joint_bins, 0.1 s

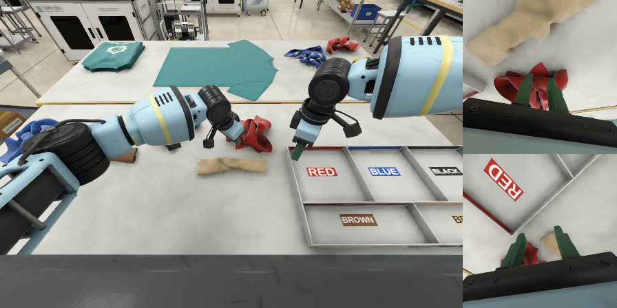R joints 129 37 -118 103 101 -71 0, 491 -194 961, 1 0 -100, -87 49 0, 50. L joints 94 13 -83 73 67 -67 16, 600 -10 885, 27 -27 -93, 71 71 0, 26. Torso joints 453. Base. Head 0 52. Camera 161 0 1361, 62 0 -79, 0 -100 0

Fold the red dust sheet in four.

128 128 128 128 128 128 128 115 128 127 128 126 128 129 128 60 128 128 128 128 128 128
